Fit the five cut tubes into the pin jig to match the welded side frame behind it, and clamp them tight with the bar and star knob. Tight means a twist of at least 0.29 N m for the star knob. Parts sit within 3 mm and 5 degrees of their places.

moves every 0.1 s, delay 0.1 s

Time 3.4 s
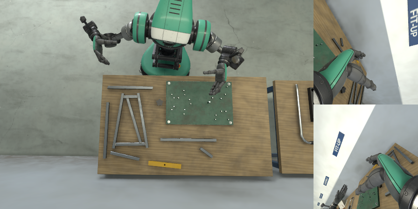C583 R439716350592485463462497408096t515488623i521606624m504606625r487607622l472604602e409807414 L569712305414482452458471586096t515512623i521394624m504394625r487393622l472396602e640787365

hold
R500496502 L500495502
R501488503499500500500e502490498 L501487504499500500500e497491500
R501478504e504481497 L501477505e494484501
R501470504e505473499 L501470505e492477502
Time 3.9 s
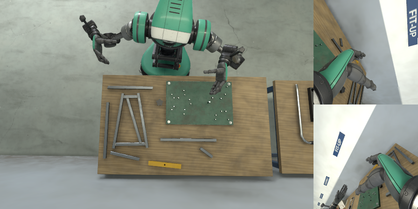C583 R439711351592485463462496408096t515488623i521606624m504606625r487607622l472604602e410803413 L570707306414482453458472587096t515512623i521394624m504394625r487393622l472396602e639784365

R501471503500500500500e504472501 L500471502500500500500e493476502
R500474500e504473503 L500474499e493478502
R500478498e505475504 L500478497e492481502
R500481497e505477505 L500480497e491483503
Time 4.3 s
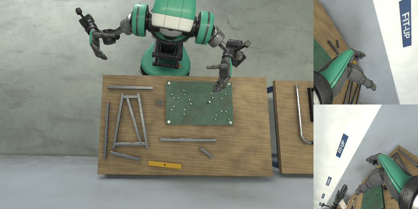C583 R439700352592484463462496408096t515488623i521606624m504606625r487607622l472604602e411792414 L570696306414482453458473587096t515512623i521394624m504394625r487393622l472396602e636774366

R500484497e507480506 L500484497e489487503
R500491496501500500500e509486506 L500491497501500500500e488494504
R500498497 L499499497e490501501
hold
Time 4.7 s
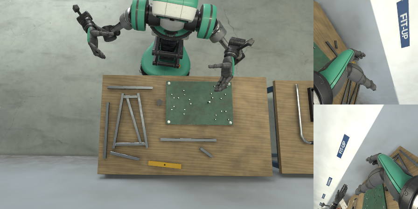C583 R439695351592485463462496408096t515488623i521606624m504606625r487607622l472604602e414787416 L570692305414482453459472587096t515512623i521394624m504394625r487393622l472396602e632771367

hold
L500498500
R500498501
hold
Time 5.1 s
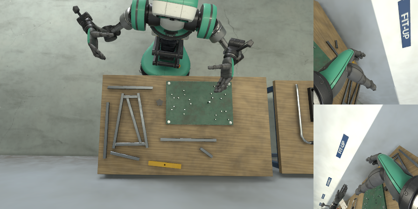C583 R439696350592485463462497408096t515488623i521606624m504606625r487607622l472604602e414787416 L569693305414482453458472586096t515512623i521394624m504394625r487393622l472396602e631772367

Lr500501500
Li501500500m501500500r500518501l500505503
Li502500500r501547490l503533506
Lm502500500r502563461l507560489
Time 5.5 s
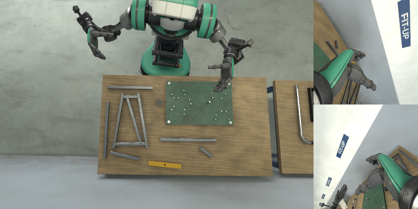C583 R439696350592485463462497408096t515488623i521606624m504606625r487607622l472604602e414787416 L569693305414482453458472586096t515512623i522395624m505394625r488413622l472405607e631772367

Li502500500r502546449l507559460
Lr502520456l502532454
Lr501503479l501506468
Ll500499491
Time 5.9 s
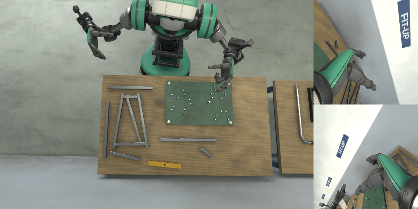C583 R439696350592485463462496408096t515488623i521606624m504606625r487607622l472604602e414787416 L569693305414482453458472586096t515512623i524395624m506394625r490460571l478462567e631772367

Lr500500497l501499496
R501499500
R504499500501498499500 Ll501500498
R508498501503495497500
R512497501504492495500e496495501
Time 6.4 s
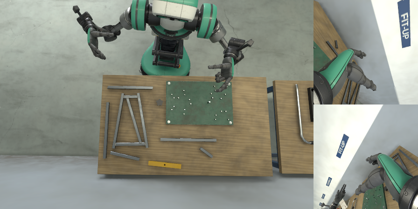C583 R440696350592485463463497407096t515488623i521606624m504606625r487607622l472604602e414787416 L569693305414482453458472586096t515512623i524395624m506394625r490460566l479461560e631772367

R515496501505489494500e495493502
R519495501507486492500e494492502
R522494502509483490500e493491501
R524494503511481488500e492490501
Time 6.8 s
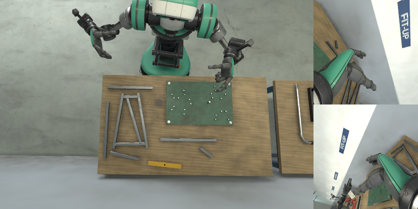C583 R447694351595478478480509402096t515488623i521606624m504606625r487607622l472604602e411783417 L569692305414482453458472586096t515512623i524395624m506394625r490460566l479461560e631772367

R524494503514479486500e492489502
R525493503517477485500e491487502
R524492503520476483500e490485502
R522492502524475482500e490484503
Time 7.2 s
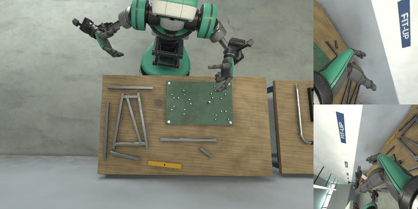C583 R457691353592461500513530406096t515488623i521606624m504606625r487607622l472604602e408778417 L569692305414482453458472586096t515512623i524395624m506394625r490460566l479461560e631772367

R519492500528474481500e490482503
R516491497532474479500e490480503
R512492493536474478500e490480504
R508493488539474477500e490479504 L500500500
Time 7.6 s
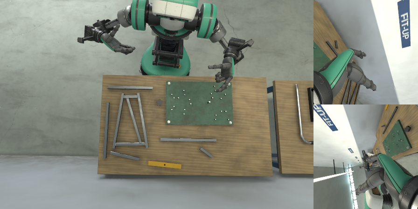C583 R463687353578438509550552431096t515488623i521606624m504606625r487607622l472604602e405772418 L569692305414482453458472586096t515512623i524395624m506394625r490460566l479461560e631772367

R503493482542475476500e491477504
R498495475545476475500e491477504
R493496468546478473500e492475504
R486498461547482471500e493476504
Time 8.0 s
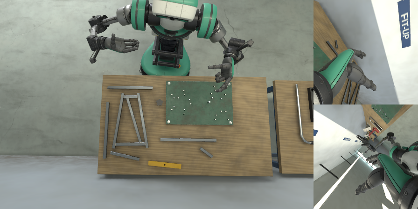C583 R464684345553416488583554488096t515488623i521606624m504606625r487607622l472604602e401763420 L569692305414482453458472586096t515512623i524395624m506394625r490460566l479461560e631772367

R478499455546486470500e494476504
R470500450544491468500e495478503
R461500447542497467500e496479502
R452501446540503466500e497481502
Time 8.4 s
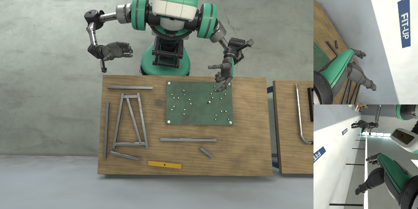C583 R453684323520426436596501529096t515488623i521606624m504606625r487607622l472604602e398751421 L569693305414482453458472586096t515512623i524395624m506394625r490460566l479461560e631772367

R445503448538509467500e498483501
R442507453536513470500e499485500
R443515460536514473500e499487500
R447523468536513476500e499490499
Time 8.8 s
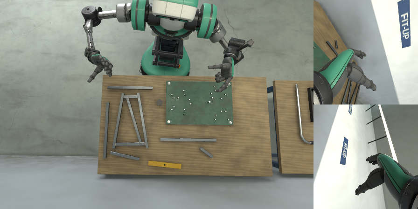C583 R433687303489462408588454509096t515488623i521606624m504606625r487607622l472604602e397746422 L569693305414482453458472586096t515512623i524395624m506394625r490460566l479461560e631772367

R456533476537509478500e499494499
R465542483537505480500e499494499
R474554490538501481500e500496497
R483564495538497482500e500499495
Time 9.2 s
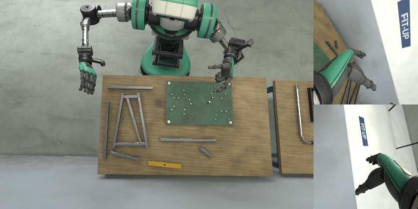C583 R414702293472518406568435468096t515488623i521606624m504606625r487607622l472604602e397742422 L569692305414482453458472586096t515512623i524395624m506394625r490460566l479461560e631772367

R494567499535494483500e500499494
R501565502531492485500e500500494
R505558505527491487500e500500493
R508550507523490488500e500500492
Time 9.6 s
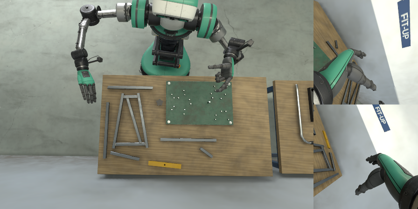C583 R410734293490569428556444439096t515488623i521606624m504606625r487607622l472604602e397742419 L569693305414482453458472586096t515512623i524395624m506394625r490460566l479461560e631772367

R509543509520490489500e500500492
R510536511518490490500e500499492
R510529511515490491500e501501493
R510523511513491492500e500499494
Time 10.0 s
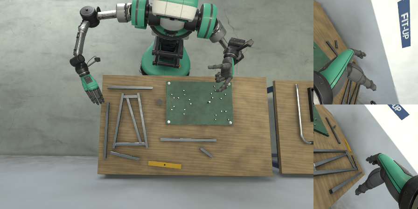C583 R414751298511586450557454432096t515488623i521606624m504606625r487607622l472604602e397742416 L569693305414482453458472586096t515512623i524395624m506394625r490460566l479461560e631772367

R508519510510492493500
R506514509508494494500
R505510508507495495500
R504507507505496496500
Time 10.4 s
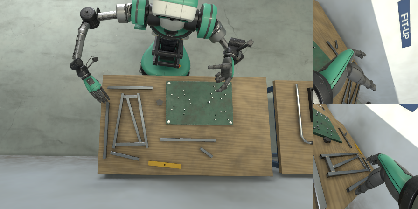C583 R417758302523590462560457432096t515488623i521606624m504606625r487607622l472604602e397742415 L569693305414482453458472586096t515512623i524395624m506394625r490460566l479461560e631772367

R503505505503497497500
R502503502502498498500
hold
hold
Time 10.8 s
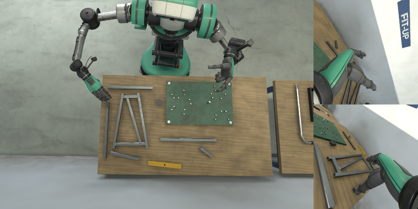C583 R419761304528591469561458433096t515488623i521606624m504606625r487607622l472604602e398742414 L569693305414482453458472586096t515512623i524395624m506394625r490460566l479461560e631772367

hold
R500499501
L500500500
L498502497501501498500
L494506493501503494500
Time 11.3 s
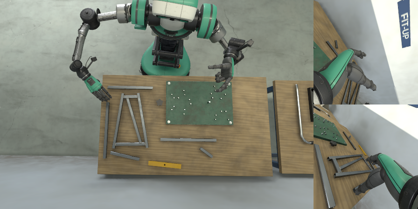C583 R419761305528591469561458433096t515488623i521606624m504606625r487607622l472604602e398742414 L569693305413483453459472586096t515512623i524395624m506394625r490460566l479461560e631771366

L490510488501505490500e498496496
L486514483501507486500e496495493
L482519479501509483500e496493491
L479524477500512480500e497491491
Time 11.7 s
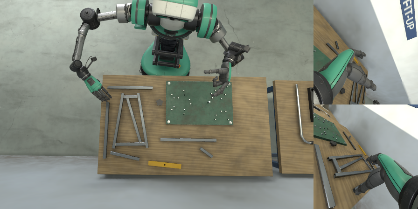C583 R419760305528591469561458433096t515488623i521606624m504606625r487607622l472604602e398742414 L564698300409497460461476589096t515512623i524395624m506394625r490460566l479461560e631770365

L477529475500514477500
L477533474499516475500
L478538474498518474500e496487489
L479542474497520474500e497485490
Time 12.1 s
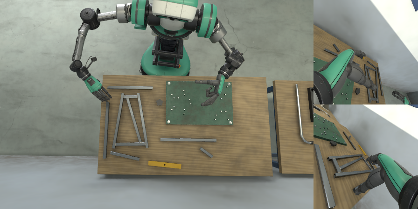C583 R419761305528591469561458433096t515488623i521606624m504606625r487607622l472604602e398742414 L554714289407532482478489597096t515512623i524395624m506394625r490460566l479461560e629765360

L483544474496521475500e497484490
L488546475495522476500e497484491
L494547476494521477500e497484491
L500546477493521478500e498483492
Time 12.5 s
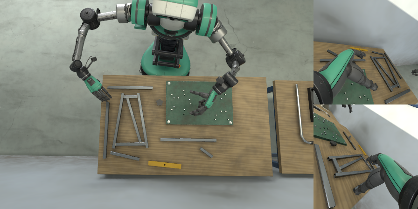C583 R419761305528591469561458433096t515488623i521606624m504606625r487607622l472604602e398742414 L549733280421561506506498600096t515512623i524395624m506394625r490460566l479461560e627758356

L506545478493520480500e498484493
L511541479493518483500e498484494
L515537481493516485500e498485495
L518533483493514487500e499487497
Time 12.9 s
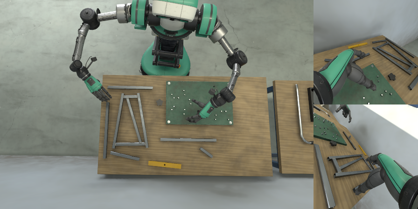C583 R419760305528591469561458433096t515488623i521606624m504606625r487607622l472604602e398742414 L554751272442580518532502595096t515512623i524395624m506394625r490460566l479461560e626752353

L519528485493512489500e499488497
L519523486493510490500e500490498
L518518489494509492500e500491498
L515514492496507494500e500493499
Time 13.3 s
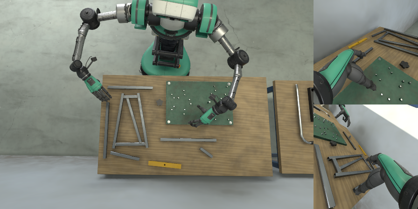C583 R419761305528591469561458433096t515488623i521606624m504606625r487607622l472604602e398742414 L561761267456588518545504589096t515512623i524395624m506394625r490460566l479461560e626749352

L511508494497504496500e500495500
L506504497
hold
hold
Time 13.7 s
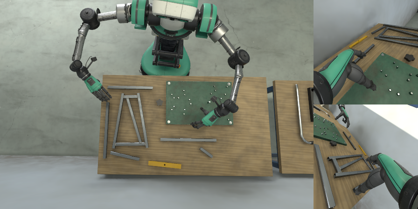C583 R419761305528591469561458433096t515488623i521606624m504606625r487607622l472604602e398742414 L565764265461590518550505587096t515512623i524395624m506394625r490460566l479461560e626747352

hold
L491503496t500496501i500507501m500504500
L480507490t500491501i500512501m500509500
L468512484t500489501i500514501m500512500
L463516481t500487500i500512500m500512500
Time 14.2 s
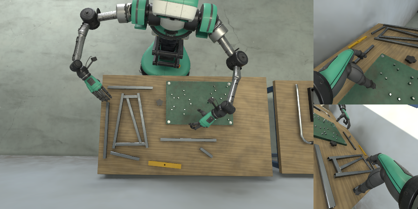C583 R419761305528591469561458433096t515488623i521606624m504606625r487607622l472604602e398742414 L558767261461590518550504587085t515504624i524406626m506402625r490460566l479461560e621747348

L462518481t500488500i500511500m500512500
L466517482499500500500t500487500i500511500m500512500
L474514486t500486500i500511500m500512500
L481511490t500487500i500511500m500512500
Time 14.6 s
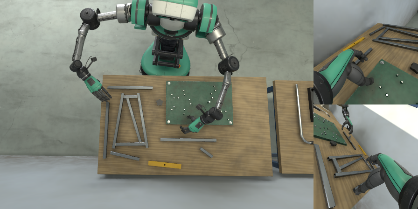C583 R419761305528591469561458433096t515488623i521606624m504606625r487607622l472604602e398742414 L545774254461590518550504586056t515489624i524420626m506417625r490460566l479461560e608749341

L490506495t500490500i500505500m500511500
Lt500498500i500504500m500505500
Lt500498500i500502500m500504500
Li500503500l500500499
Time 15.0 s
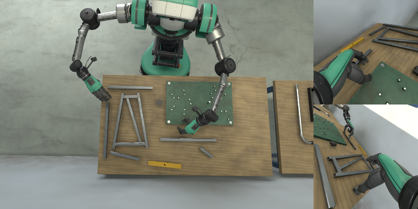C583 R419761305528591469561458433096t515488623i521606624m504606625r487607622l472604602e398742414 L542776252461590518550505586040t515481624i524427626m506426625r490460566l479461560e606749341

Lt500490499i499506499m500505499r500500498l500500498
Lt500498500i500501500m500501500r500500501l500500499 B501502500
Li500499500m500499500r500500501 B505509498
Ll500500501 B510520496
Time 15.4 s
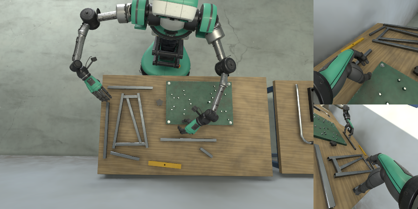C583 R419761304529590468561457433096t515488623i521606624m504606625r487607622l472604602e399742414 L542775252461591517550505586033t515477624i524429625m506429625r490460566l479461559e607749340

L502501499500500500500 B516531494
L504502498t500501500 B521541493
B526549492
B529555490
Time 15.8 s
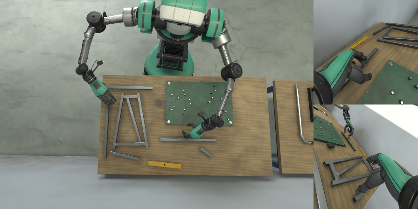C583 R429761298528591468560458432096t515488623i521606624m504606625r487607622l472604602e408742409 L551775243462591518551505586036t515478624i524428625m506427625r490460566l479461560e615749332

B531559489
B533562488
B533563489
B532561489
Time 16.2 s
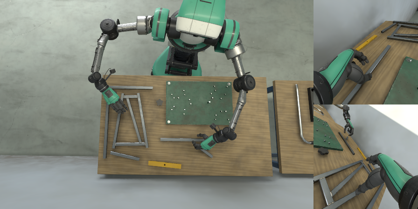C583 R450760283527591467557458430096t515488623i521606624m504606625r487607622l472604602e434742394 L570775225462591519554505584036t515478624i524428625m506427625r490460566l479461560e638749309

B530558490
L499499501 B528552491
B523545492
B518535493
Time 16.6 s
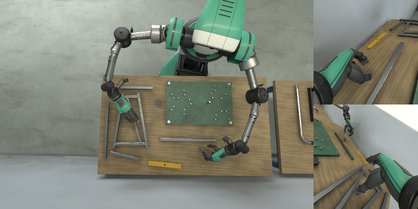C583 R466761271526591467556458428096t515488623i521606624m504606625r487607622l472604602e452742382 L584776209462590520557505582036t515478624i524428625m506427625r490460566l479461560e654749292

B513525495
B508514498
hold
hold
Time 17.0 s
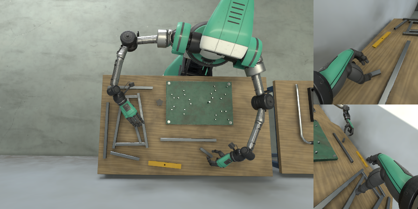C583 R470761267525591467555458428096t515488623i521606624m504606625r487607622l472604602e458742378 L589776204463590521557505582036t515478624i524428625m506427625r490460566l479461560e660749287

hold
hold
hold
hold
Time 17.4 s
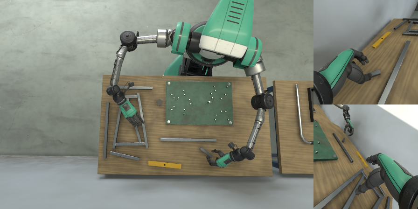C583 R470761267526591466555458428096t515488623i521606624m504606625r487607622l472604602e458742378 L588776204463591521557505582036t515478624i524428625m506427625r490460566l479461560e660749287

hold
hold
L499510500500501500500
L499520500
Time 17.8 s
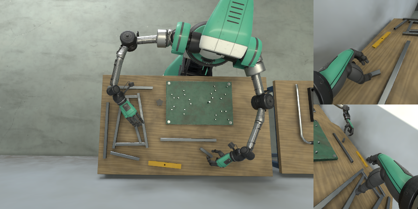C583 R470761267526591466555458428096t515488623i521606624m504606625r487607622l472604602e458742378 L588776204463591521558505582036t515478624i524428625m506427625r490460566l479461560e659750287

L499524500500502500500
L499519500
L499511500500501501500
hold
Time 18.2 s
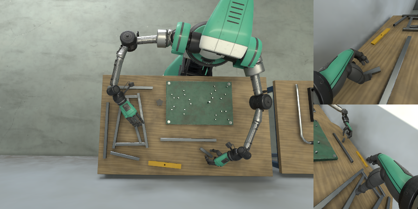C583 R470761267526591466555458428096t515488623i521606624m504606625r487607622l472604602e458742378 L588785204463590522559505580036t515478624i524428625m506427625r490460566l479461560e658754287

hold
hold
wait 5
L500508501
L500517501501499499500
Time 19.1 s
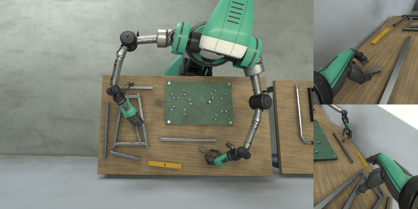C583 R470761267526591466555458428096t515488623i521606624m504606625r487607622l472604602e458742378 L588785204463590521559505580036t515478624i524428625m506427625r490460566l479461560e658754287

L500522501
L499520500
L500517500
L500513500
